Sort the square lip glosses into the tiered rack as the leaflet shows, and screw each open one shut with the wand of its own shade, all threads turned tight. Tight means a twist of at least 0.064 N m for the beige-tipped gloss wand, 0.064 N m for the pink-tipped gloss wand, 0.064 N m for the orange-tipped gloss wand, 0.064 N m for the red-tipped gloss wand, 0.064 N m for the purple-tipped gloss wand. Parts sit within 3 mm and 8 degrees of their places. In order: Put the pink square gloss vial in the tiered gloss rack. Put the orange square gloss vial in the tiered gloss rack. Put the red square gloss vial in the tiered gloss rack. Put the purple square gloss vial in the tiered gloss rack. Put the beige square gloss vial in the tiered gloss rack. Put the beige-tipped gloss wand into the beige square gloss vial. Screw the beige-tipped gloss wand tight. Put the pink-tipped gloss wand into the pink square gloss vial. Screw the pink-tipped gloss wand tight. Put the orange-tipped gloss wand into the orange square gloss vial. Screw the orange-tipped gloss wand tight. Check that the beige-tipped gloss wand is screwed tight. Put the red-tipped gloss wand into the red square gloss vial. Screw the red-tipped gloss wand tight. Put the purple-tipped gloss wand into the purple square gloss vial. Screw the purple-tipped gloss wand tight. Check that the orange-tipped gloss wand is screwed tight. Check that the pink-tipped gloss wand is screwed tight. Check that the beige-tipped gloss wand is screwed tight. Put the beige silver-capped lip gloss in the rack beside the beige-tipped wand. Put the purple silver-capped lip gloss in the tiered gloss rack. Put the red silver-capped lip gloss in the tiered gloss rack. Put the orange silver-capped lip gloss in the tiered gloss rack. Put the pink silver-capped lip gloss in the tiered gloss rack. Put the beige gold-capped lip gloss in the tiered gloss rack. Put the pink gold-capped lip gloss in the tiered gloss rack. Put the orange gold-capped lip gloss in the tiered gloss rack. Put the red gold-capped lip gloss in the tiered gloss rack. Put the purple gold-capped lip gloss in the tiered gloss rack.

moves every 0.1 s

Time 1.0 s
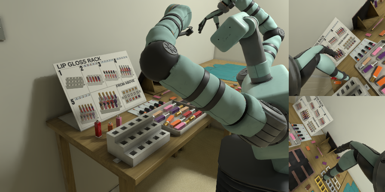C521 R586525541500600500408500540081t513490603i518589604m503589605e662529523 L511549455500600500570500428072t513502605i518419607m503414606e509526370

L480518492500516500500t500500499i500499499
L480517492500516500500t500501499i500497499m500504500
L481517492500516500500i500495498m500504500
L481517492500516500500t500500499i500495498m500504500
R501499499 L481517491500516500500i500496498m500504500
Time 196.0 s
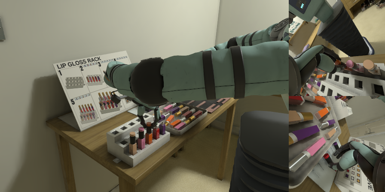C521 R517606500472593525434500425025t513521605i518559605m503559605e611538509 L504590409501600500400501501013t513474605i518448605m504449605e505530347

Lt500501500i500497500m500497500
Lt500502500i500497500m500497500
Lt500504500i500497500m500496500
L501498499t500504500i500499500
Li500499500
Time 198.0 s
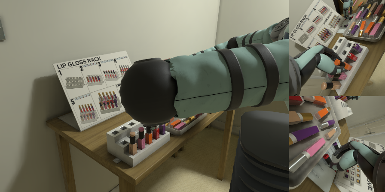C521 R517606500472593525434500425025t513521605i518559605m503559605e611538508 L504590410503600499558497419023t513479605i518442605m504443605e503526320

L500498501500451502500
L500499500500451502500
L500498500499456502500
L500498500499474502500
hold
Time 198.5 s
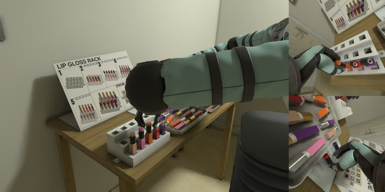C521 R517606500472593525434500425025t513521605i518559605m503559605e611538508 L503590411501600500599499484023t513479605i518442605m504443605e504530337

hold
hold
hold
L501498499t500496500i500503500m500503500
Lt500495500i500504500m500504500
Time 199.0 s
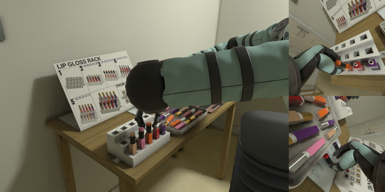C521 R517606500472593525434500425025t513521605i518559605m503559605e611538509 L503590411501600500599499485020t513477605i518444605m504444605e504530337

Lt500495500i500504500m500504500
Lt500495500i500505500m500504500
Lt500495500i500505500m500504500
Lt499500500i500503500m499500500
Lt500494498i499502499m500501499
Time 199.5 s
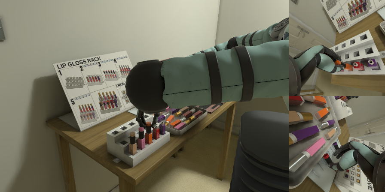C521 R517606500472593525434500425025t513521605i518559605m503559605e611538509 L503590411501600500599499485014t513474605i518448606m503448605e504529337

Lt501489496i499505498m500502499
L501499499500504500500t501487496i499506498m500503499
L501499499500520499500t501491497i500505498e498500483
L501499498500535499500
L501499497501542500500i500506498
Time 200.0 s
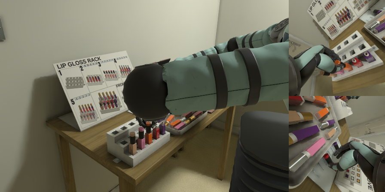C521 R517606500472593525434500425025t513521605i518559605m503559605e611539509 L504590411501600499587498450011t514472604i518448605m503447605e503530330

L501499497501544500500t500490497m501504498
L501499498501544499500t500489496i499507498
L501499498501543499500e500485480
L501499498501543499500
L500499498500544499500
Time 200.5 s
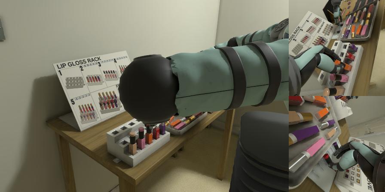C521 R517606500472593525434500425025t513521605i518559605m503559605e611539509 L504590410501600498520498402010t514471604i518449605m504448605e503524318

L499498497500543499500m500505499
L499498498501542499500
L500498499501543499500
L501498499501544499500
L501499499501544499500
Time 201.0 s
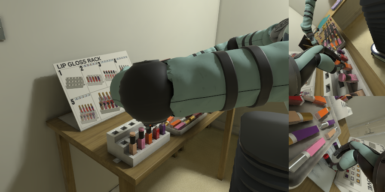C521 R517606500472593525434500425025t513521605i518559605m503559605e611539509 L504590410500600499441499419010t514471604i518449605m503448605e503526322

L501499499500543499500
L500499499500543499500t499489497
L500499499500543500500
L500499499500543500500
L500498499499539500500t499493497i500505498m500503498
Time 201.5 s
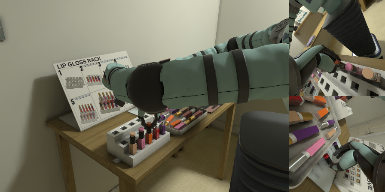C521 R517606500472593525434500425025t513521605i518559605m503559605e611539509 L504590409501600500401501488010t514471604i518449605m503448605e504531341

L501498499499523501500t500498499i500501499m500501499
Lt500501500i500499500m500499500
Lt500501500i500498500m500499500
Lt500502500i500498500m500498500
L500499498t500502500i500497500m500497500
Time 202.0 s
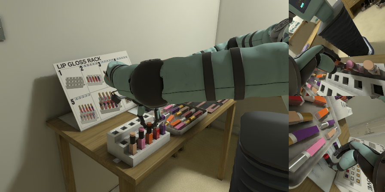C521 R517606500472593525434500425025t513521605i518559605m503559605e611538509 L504590409500600499400500501015t514473604i518447605m503446605e505531347

Lt500504500i500497500m500496500
Lt500504500
Lt499504500i500498500
hold
L501499499500496500500
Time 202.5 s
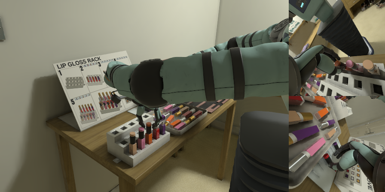C521 R517606500472593525434500425025t513521605i518559605m503559605e611539509 L504590409500600499400500500023t513478604i518443605m503442605e505531347

L501499499500478500500e496498483
L502499498500459500500
L502498497500452500500
L501498498500451500500
L501499499500451501500
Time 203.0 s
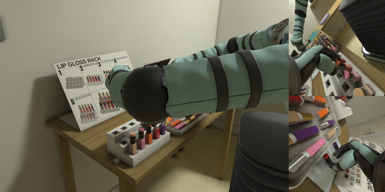C521 R517606500472593525434500425025t513521605i518559605m503559605e611539509 L504590409500600498430498429023t513478604i518443605m503442605e503530329

L501499500501452501500e500484470
L500498500501453500500
L501498499501455500500
L502499499501457500500e500484494
L502498500501459500500e501507495
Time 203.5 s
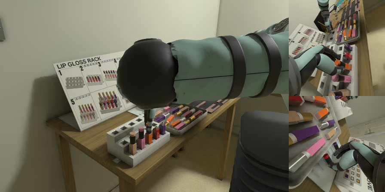C521 R517606500472593525434500425025t513521605i518559605m503559605e611538509 L504590410501600498509498400023t513478604i518443605m503442605e503519319

L502498500500458500500
L500498501500454501500
L499498501500452502500
L500498501500451502500
L500498501500451502500
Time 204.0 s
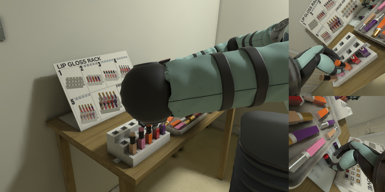C521 R517606500472593525434500425025t513521605i518559605m503559605e611539509 L504590410502600499583498445023t513478604i518443605m503442605e503528325

L500498500500451502500
L500498500499462502500
L500498500499482501500
hold
hold
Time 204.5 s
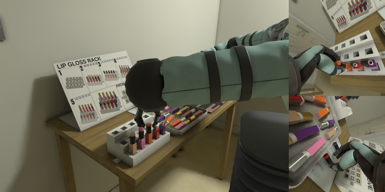C521 R517606500472593525434500425025t513521605i518559605m503559605e611539509 L503590411501600500599499486023t513478604i518443605m503442605e503529337

hold
hold
L501499498
Lt500498500m500503500
Lt500496500i500503500m500505500
Lm500505500
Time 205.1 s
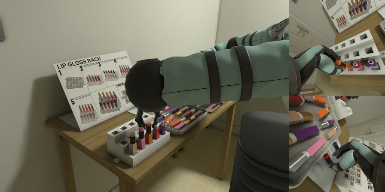C521 R517606500472593525434500425025t513521605i518559605m503559605e611539509 L503590411501600500599499485018t513476604i518444605m503445605e503529337

Lt500496500m500505500
Lt500497500i500503500m500505500
Lt500497501i500503501m500505500
L501498499500503500500t500502501i500503501m500501500
L501498498500519500500t500501500i500504500e499500484
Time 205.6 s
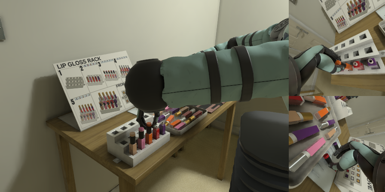C521 R517606500472593525434500425025t513521605i518559605m503559605e611539509 L503590411501600499598499479014t513475605i518448606m503450606e503529337

L501499498501535500500i500506499
L501499498501542500500t500491498i500503499m501503499
L501499497501543500500t500486496i499505498m501505498
L501499498501543499500t500482494i499506497m500507497
L501499498500544499500t500484495i499507497m500507497e500484480
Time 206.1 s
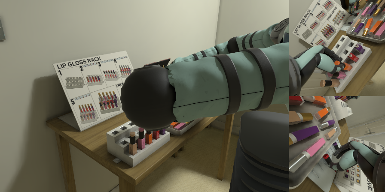C521 R517606500472593525434500425025t513521605i518559605m503559605e611539509 L504590410501600498553498415010t514472604i517450605m503450606e503528321

L501499498501544499500t500486495
L501499498501543499500
L499498498501542499500t499486496i500507498m501507497
L498498498501541499500
L499498499501542499500
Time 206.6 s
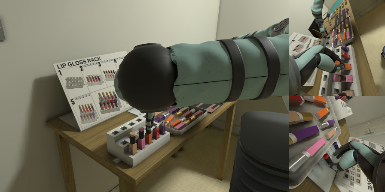C521 R517606500472593525434500425025t513521605i518559605m503559605e611539509 L504590409500600498475498403009t514472605i518451605m503450605e503520319

L501498499501543499500
L501498499501544499500
L501499499501544499500
L501499499500543499500
L500498499500543500500
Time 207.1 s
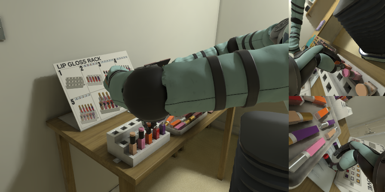C521 R517606500472593525434500425025t513521605i518559605m503559605e611538509 L504590409501600499411500454009t514472605i518451605m503449606e503530332

L500498499500543500500
L500498499500541500500t498489496i500505498m500506497e506497542
L500499499499526501500t499496499i500502499m500503499
L500498498499509501500t500501500i500499500m500499500
L500498498t500501500
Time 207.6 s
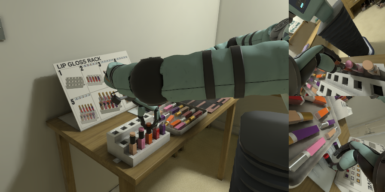C521 R517606500472593525434500425025t513521605i518559605m503559605e611538509 L504590409501600500400501501011t514473605i518450605m503448606e505530346

Lt500502500i500498500m500498500
Lt500502500i500497500m500498500
Lt500505500i500495500m500495500
Lt499505499i500494500m500495499
hold
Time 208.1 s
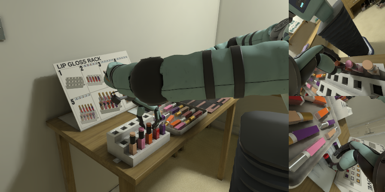C521 R517606500472593525434500425025t513521605i518559605m503559605e611538509 L504590409501600499400501500022t514478604i518444605m503443605e505530347

Lt499502500
L501498498500498500500
L501499498500482500500t499500500
L501499499500462501500
L502499499500453501500
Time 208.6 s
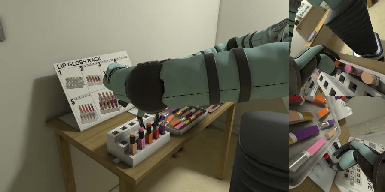C521 R517606500472593525434500425025t513521605i518559605m503559605e611538509 L504590409499600498407499463024t513479604i518443605m503442605e504530339

L502498498500451500500e497495459
L501498499501451500500
L501498499501451500500
L501499500501453500500
L501499500501455500500
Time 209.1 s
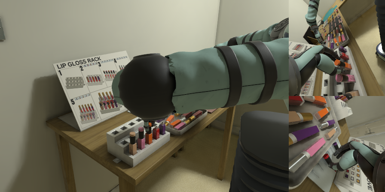C521 R517606500472593525434500425025t513521605i518559605m503559605e611538509 L504591410500600498473498404024t513479604i518443605m503442605e503524320

L502498500501457500500
L503498500501460500500e500498496
L502498500500460500500
L500498500500456501500
L500498501501453501500
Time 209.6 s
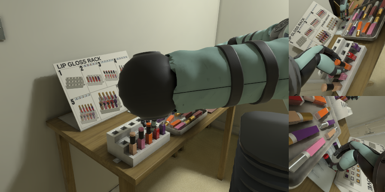C521 R517606500472593525434500425025t513521605i518559605m503559605e611539509 L504590410502600498552498415024t513479604i518443605m503442605e503523319

L500498501501451501500
L500498500500451501500
L500499500499451502500
L500499500498457502500
L501498500499476501500
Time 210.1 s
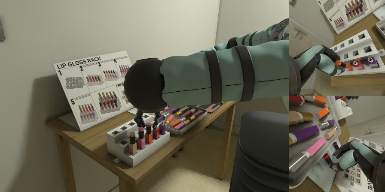C521 R517606500472593525434500425025t513521605i518559605m503559605e611539509 L503590411501600500598499483024t513479604i518443605m503442605e503528336

hold
hold
hold
hold
Lm500501500
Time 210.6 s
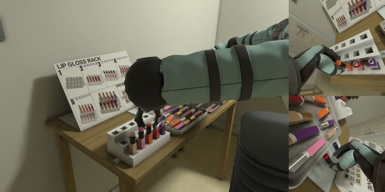C521 R517606500472593525434500425025t513521605i518559605m503559605e611539509 L503590410501600500599499485024t513479604i518443605m503442605e503528338

Lt500496500i500504500m500504500
hold
Lt500496500m500505500
Lt500496500i500504500m500505500
Lm500505500
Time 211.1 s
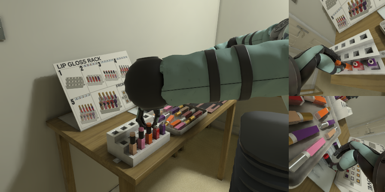C521 R517606500472593525434500425025t513521605i518559605m503559605e611539509 L503590410501600500599499485014t513475604i518447605m503448605e503528338

Lt500496500i500504500m500505500
L501499498500513500500t500501500i500499500m500503500
L501499498500531500500t500495498i499503499m501501499e499501473
L501499498500540500500t501488496i499507497m501502498
L501499498501543500500t501483494i499511496m501503498
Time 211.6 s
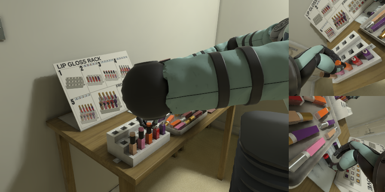C521 R517606500472593525434500425025t513521605i518559605m503559605e611538509 L504590410501600499581498442011t514473604i517449605m504450605e503528329

L501499498501544499500m500504498
L501499498501543499500t500486495
L501499498501543499500e500482485
L502498497500544499500
L501498497501543499500
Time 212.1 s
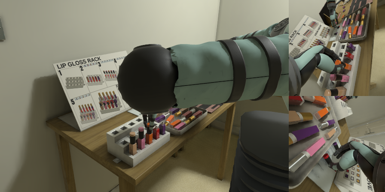C521 R517606500472593525434500425025t513521605i518559605m503559605e611538509 L504590410501600497511497401010t515472604i517448605m503450604e503520318

L500499498501541499500
L499498498501541499500t497487496
L501498499501542499500
L502498499501532499500t494488496
L502498498501515499500
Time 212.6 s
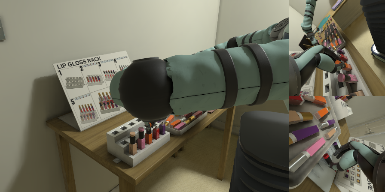C521 R516606500472593525434500425025t513521605i518559605m503559605e611538509 L504590410501600499447500415008t517470603i517450605m503450605e503525322

L501498498
Lt493491497i500508498m501506498
Lt493489496i500508497
hold
Lt495492497i500506498m501504498
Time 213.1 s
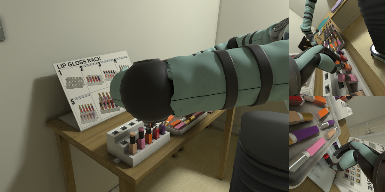C521 R517606500472593525434500425025t513521605i518559605m503559605e611538509 L504590409501600499446500416008t516471604i517451604m503449605e503526323

Lt499498500i500501500m500501500
Lt500501500i500499500m500499500
Lt500501500i500498500m500499500
Lt500502500i500498500m500498500
Lt500503500i500497500m500498500
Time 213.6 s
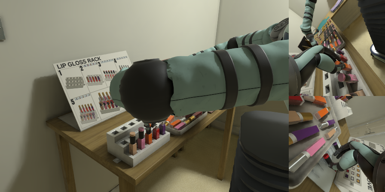C521 R517606500472593525434500425025t513521605i518559605m503559605e611538509 L504590409501600499446500416013t516473604i518448605m503447606e503526323

Lt499505500i500495500m500495499
Lt498505500
Lt497504500
Li500498500m501499500
hold
hold
